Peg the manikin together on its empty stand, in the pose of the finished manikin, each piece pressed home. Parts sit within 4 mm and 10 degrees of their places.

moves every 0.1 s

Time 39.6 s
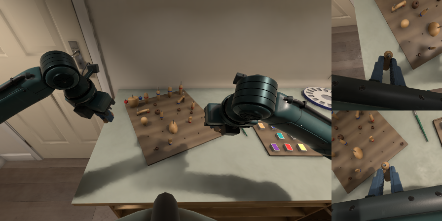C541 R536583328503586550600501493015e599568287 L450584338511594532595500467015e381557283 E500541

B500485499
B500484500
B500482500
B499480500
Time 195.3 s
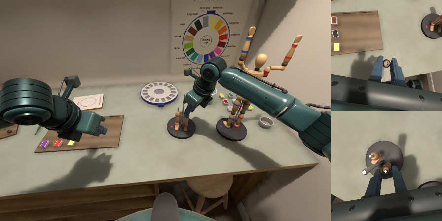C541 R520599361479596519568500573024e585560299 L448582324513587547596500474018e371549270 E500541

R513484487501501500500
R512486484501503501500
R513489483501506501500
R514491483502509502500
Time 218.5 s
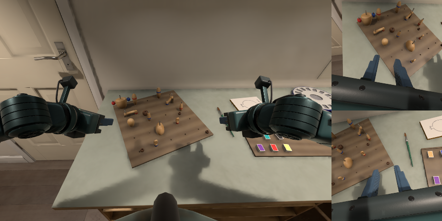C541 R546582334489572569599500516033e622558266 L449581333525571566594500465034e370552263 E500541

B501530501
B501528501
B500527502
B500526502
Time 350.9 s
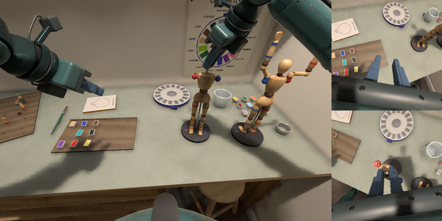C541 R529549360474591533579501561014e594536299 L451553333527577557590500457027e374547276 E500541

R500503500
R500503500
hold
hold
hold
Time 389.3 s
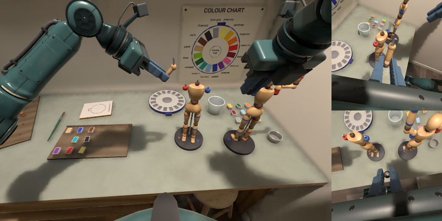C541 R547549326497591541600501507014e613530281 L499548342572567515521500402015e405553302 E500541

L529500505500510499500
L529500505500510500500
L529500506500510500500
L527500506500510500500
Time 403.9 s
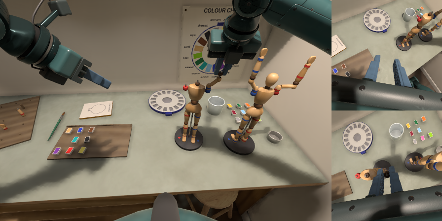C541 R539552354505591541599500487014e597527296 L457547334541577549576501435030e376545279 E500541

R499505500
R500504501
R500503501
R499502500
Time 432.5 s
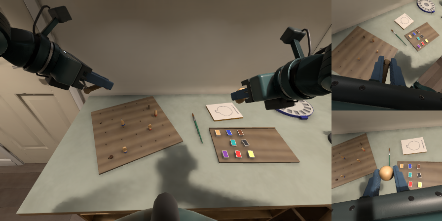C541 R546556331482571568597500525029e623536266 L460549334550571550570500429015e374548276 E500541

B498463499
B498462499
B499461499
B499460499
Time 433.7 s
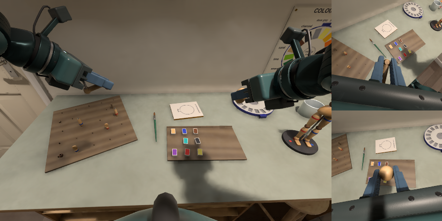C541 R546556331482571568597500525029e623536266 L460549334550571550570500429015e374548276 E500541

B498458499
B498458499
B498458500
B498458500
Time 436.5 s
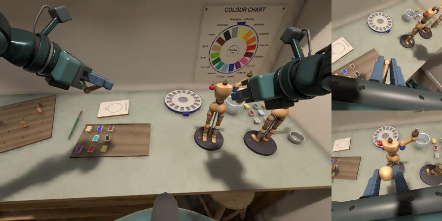C541 R546556331482571568597500525029e623536266 L460549334550571550570500429015e374548276 E500541

B500488499
B499490499
B499491500
B500493500
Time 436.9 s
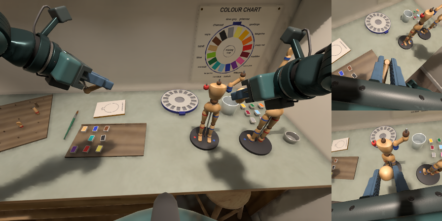C541 R546556331482571568597500525029e623536266 L460549334550571550570500429015e374548276 E500541

B500495500
hold
hold
hold
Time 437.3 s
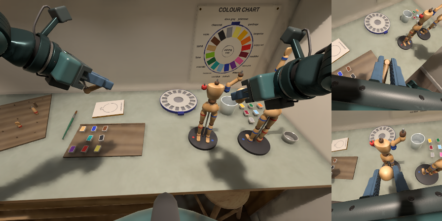C541 R546556331482571568597500525029e623536266 L460549334550571550570500429015e374548276 E500541

hold
hold
hold
R499498504
R498496509
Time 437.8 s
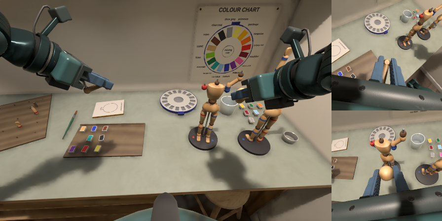C541 R546556331482571568597500525029e623536266 L460549334550571550570500429015e374548276 E500541

R497495513
R496494514500499500500
R496492515
R495491516
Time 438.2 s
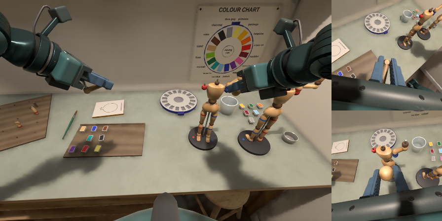C541 R544553337482571568597500526029e620536271 L460549334550571550570500429015e374548276 E500541

R495491518
R494492519500499500500
R494493521
R495494521
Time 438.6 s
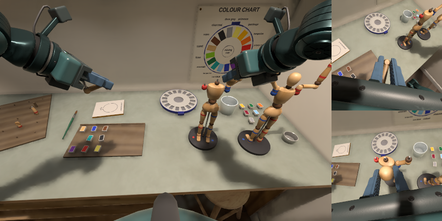C541 R542550345481572567596500527029e616535277 L460549334550571550570500429015e374548276 E500541

R495497520
R495500518
R495503517
R495505515
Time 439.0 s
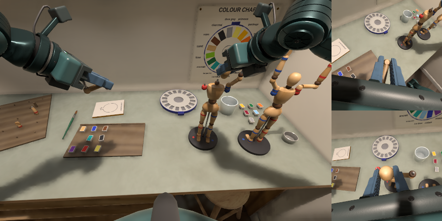C541 R540550353481571567596500527029e613536282 L460549334550571550570500429015e374548276 E500541

R495506513
R496505510
R497503506
R499501502500499500500
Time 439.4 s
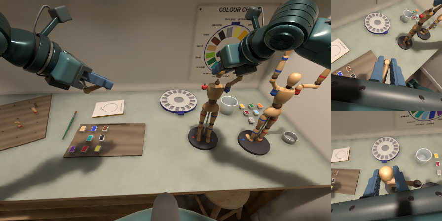C541 R538552358481571567596500527029e610537285 L460549334550571550570500429015e374548276 E500541

hold
hold
R500501500
hold
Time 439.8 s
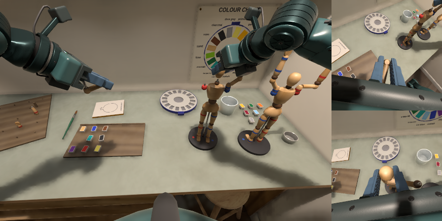C541 R538552358481572567596500527029e611537285 L460549334550571550570500429015e374548276 E500541

R501502499
R501502498
hold
hold
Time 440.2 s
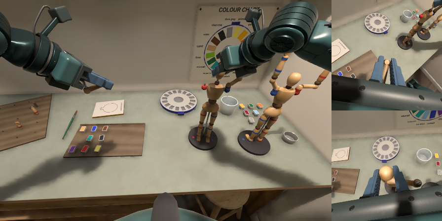C541 R539553357481572567596500527029e611537284 L460549334550571550570500429015e374548276 E500541

hold
R499500500
R498501500e500496500
R498502500
R499502500
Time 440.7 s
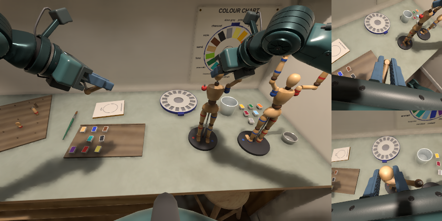C541 R538554357481572567596500527029e611537284 L460549334550571550570500429015e374549276 E500541

R499503500
R500503500
R499504500
R499505500
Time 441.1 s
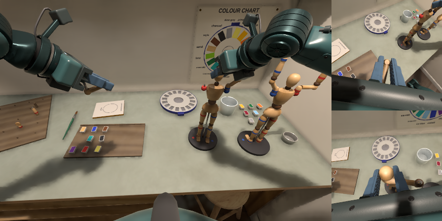C541 R538555357481571568596500527029e611537284 L460549334550571550570500429015e374549276 E500541

R499505500
R499506500
R500507500
R500507500
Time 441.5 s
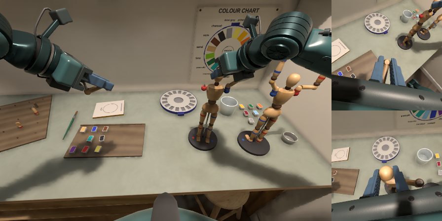C541 R538555357481571568596500527029e611538284 L460549334550571550570500429015e374549276 E500541

R500508500
R500509500
R500509500
R499507500
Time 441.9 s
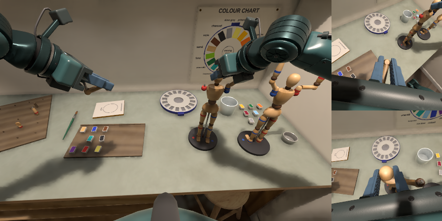C541 R538556357481570568596500527029e612538284 L460549334550571550570500429015e374549276 E500541

R499507500
R499507500498500500500
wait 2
R499505500
R499503499
R499501499
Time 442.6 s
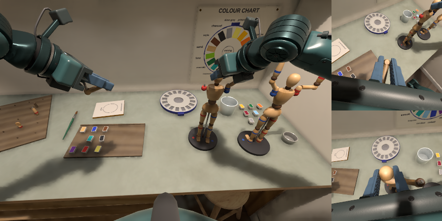C541 R538556357481571568596500527029e611538283 L460549334550571550570500429015e374549276 E500541

R499499499
R499498499
hold
R499497500
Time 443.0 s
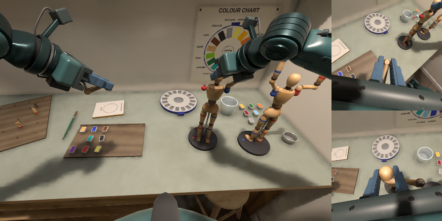C541 R538556357481572567596500527029e611538284 L460549334550571550570500429015e374549276 E500541

hold
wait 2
R500499499
R500500499501500500515
R500500499500500500513
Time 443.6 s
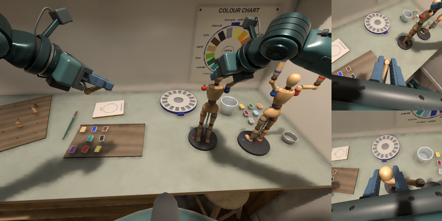C541 R538556357481572567596500527029e611538284 L460549334550571550570500429015e374549276 E500541

R500501500
hold
hold
hold
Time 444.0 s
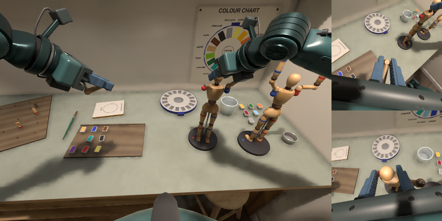C541 R538556357481572567596500527042e611538284 L460549334550571550570500429015e374549276 E500541

hold
R502498491
R505496481
R508494474500501500500
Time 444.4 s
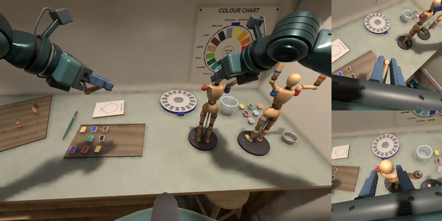C541 R539555352481572567596500527042e613538282 L460549334550571550570500429015e374549276 E500541

R512495472499502500496
R517497471497504500500
R523499470495506499496
R526499469494508499500
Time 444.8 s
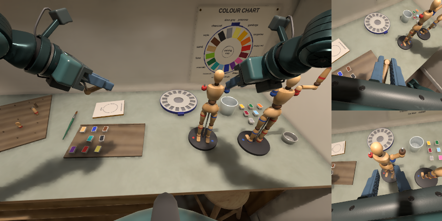C541 R547554340486575565598501520034e619537274 L460549334550571550570500429015e374549276 E500541

R526499470493509499497
R524499473493508499500
R522499477494507499500
R520500480495506499500
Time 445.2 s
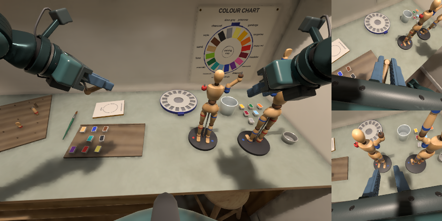C541 R556554330493580560599501510031e623535265 L460549334550571550570500429015e374549276 E500541

R517500483496506499500
R511500489
R504500496498501500503
R500500500499500500500
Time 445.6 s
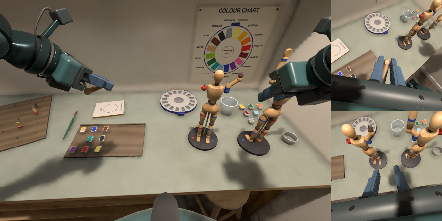C541 R561553325496582557600501505034e625535261 L460549334550571550570500429015e374549276 E500541

R499500501500500500497
hold
hold
hold
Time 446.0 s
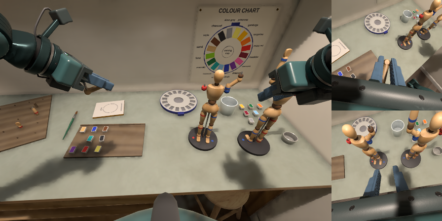C541 R561553325496582557600501505028e625535261 L460549334550571550570500429015e374549276 E500541

L505500503500502500500
L511500505500505500500
L514501506500506500500
L515501505500506500500
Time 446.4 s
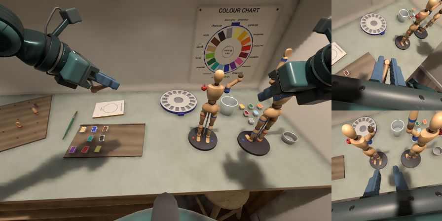C541 R561554325496582557600501505028e625535261 L464550335553571546565500424015e376549279 E500541

L515500505500506500500
L515499505500506500500
L516500506500507500500
L518501506500507500500
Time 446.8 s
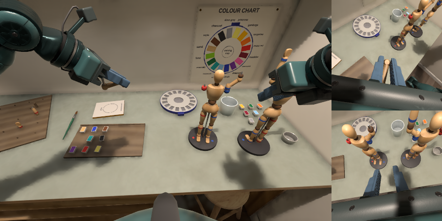C541 R561553325496582557600501505028e625535261 L471550338558571540557500418015e381550285 E500541

L519501506500507500500
L519501507500508500500
L520500507500508500500
L521499507501508499500
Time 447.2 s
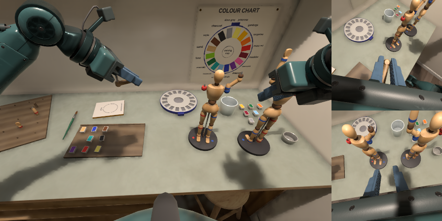C541 R561553325497582557600501505028e625535261 L479550340562571534548500412015e388551291 E500541

L521500507501509499500
L521501508500510500500
L522502509500510500500
L523502508500510500500
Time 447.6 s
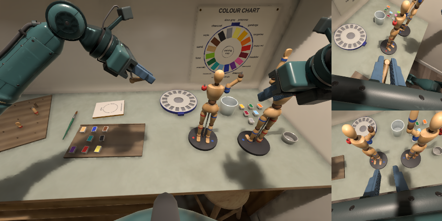C541 R561553325496582557600501505028e625535261 L488550344566571525535500406015e396552297 E500541

L523501508500509500500
L523500508500510500500
L523501508500510500500
L523502508500510500500
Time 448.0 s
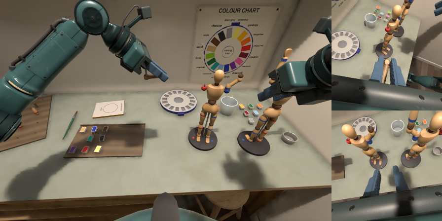C541 R561553325497582557600501505028e625535261 L498551347569571514520500402015e405551302 E500541

L523502508500510500500
L524501508500510500500
L524501508500509500500
L524501508500509500500
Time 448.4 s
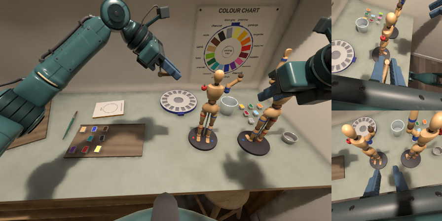C541 R561553325497582557600501505028e625535261 L508551350570571504506499400015e416550307 E500541

L522501508501509500500
L520501507501509500500
L518502507500508500500
L518502506500508500500
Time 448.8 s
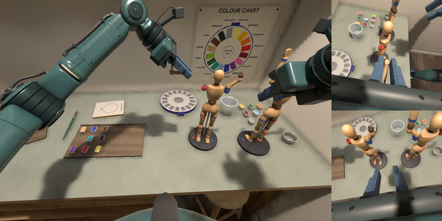C541 R561553325497582557600501505028e625535261 L515552352570571496494500400015e428547310 E500541

L519503506500507500500
L519504506500505500500
L518505506500503500500
L517506505501502500500
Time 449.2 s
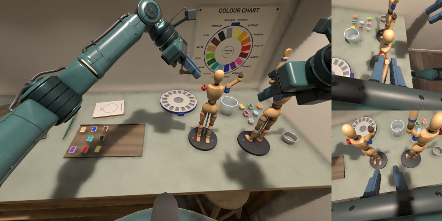C541 R561553325496582557600501505028e625535261 L524554355570571490486500401015e438545311 E500541

L516508504
L515510503500500500500
L514511501
L511510501
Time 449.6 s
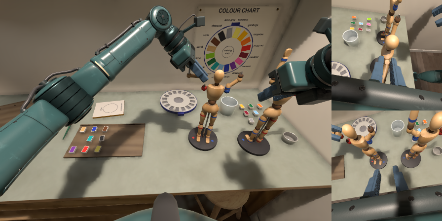C541 R561553325496582557600501505028e625535261 L530558356569571489485500401015e444545311 E500541

L506506501
L502502500
hold
hold
L500501500
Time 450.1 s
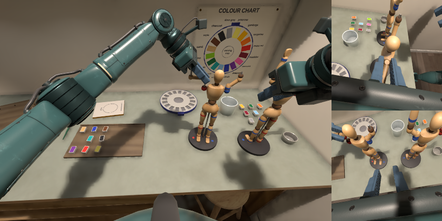C541 R561553325496582557600501505028e625535261 L531559356570571489485500401015e445546310 E500541

L500502499
L499502499
hold
L499501500
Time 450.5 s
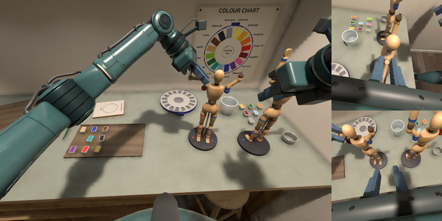C541 R561553325496582557600501505028e625535261 L531560356570571490485500401015e445546310 E500541

hold
hold
hold
L501500500
L502501500
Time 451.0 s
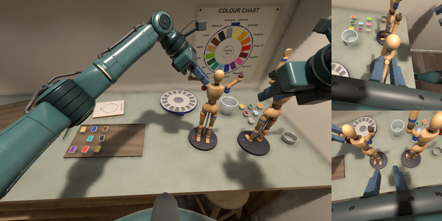C541 R561553325496582557600501505028e625535261 L531560356570571489485500401015e445546310 E500541

L502502500
L501503499
L500503500
hold
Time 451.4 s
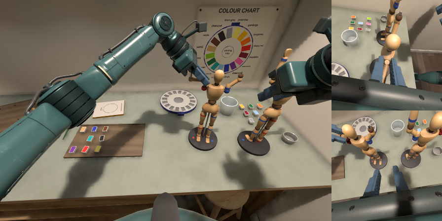C541 R561553325496582557600501505028e625535261 L531561356570571490485500401015e445547310 E500541

L500503501
L501504500
L500505500
L500504500
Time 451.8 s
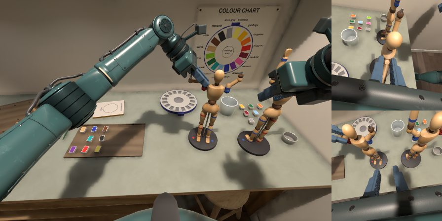C541 R561553325496582557600501505028e625535261 L531563356569571489485500401015e445548310 E500541

L500503500
L500503500
L500504500
L501506500
hold
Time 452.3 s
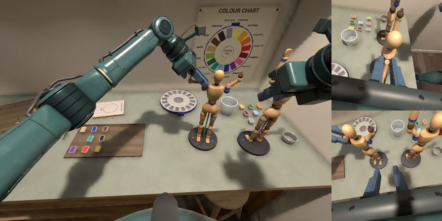C541 R561553325496582557600501505028e625535261 L531563356570571490485500401015e444548310 E500541

hold
L501505500
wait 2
L501504500
L501502500
L502501500
L502499500
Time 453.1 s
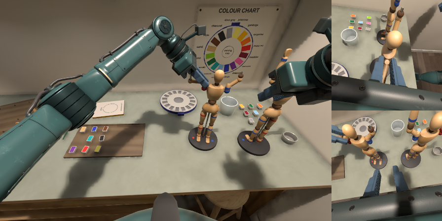C541 R561553325496582557600501505028e625535261 L531563356570571489485500401015e445548310 E500541

hold
L501498499
hold
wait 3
L501497499
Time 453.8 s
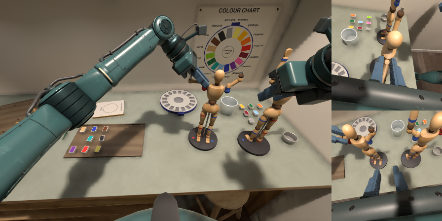C541 R561553325496582557600501505028e625535261 L531563356569571490485500401015e445548310 E500541

hold
hold
hold
L500499500
L500500500500501499515
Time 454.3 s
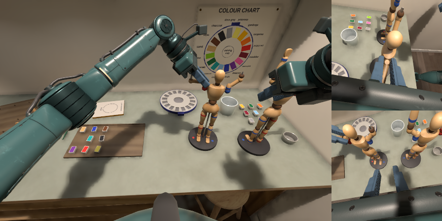C541 R561553325496582557600501505028e625535261 L532563356569572490485500401015e445548310 E500541

hold
L499502500
hold
hold
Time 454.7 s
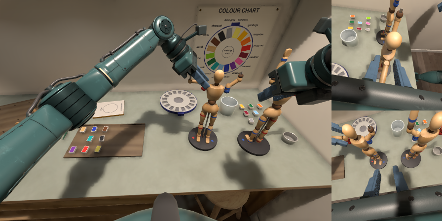C541 R561554325496582557600501505028e625535261 L532563356570571489484500401030e445548310 E500541

hold
L497493500
L495485501e496489502
Re500498499 L494479502
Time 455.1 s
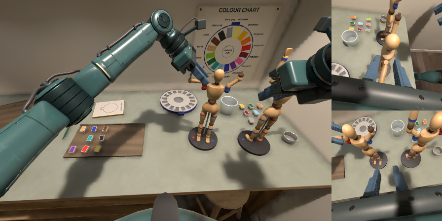C541 R561553325496582557600501505028e625535261 L531559356570571489484500401030e444546310 E500541

L494480503
L492481501
L489484498
L484486495
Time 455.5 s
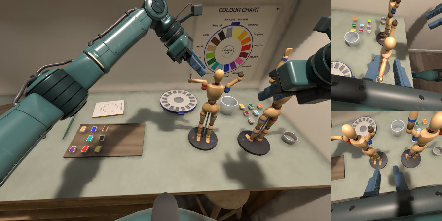C541 R561553325496582557600501505028e625534261 L526551356570571489484500401030e442541311 E500541

L480488492
L477491490
L476494490500499500500
L475496489499498500500
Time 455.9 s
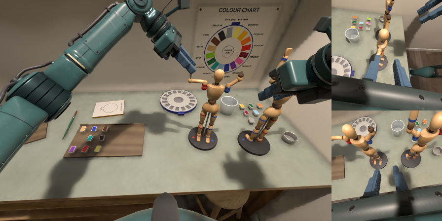C541 R561553325496582557600501505028e625534261 L517547352570571490486500401030e433543311 E500541

L474496488499496501500
L475498489499493501500
L478499491499491502500
L480500493499490502500
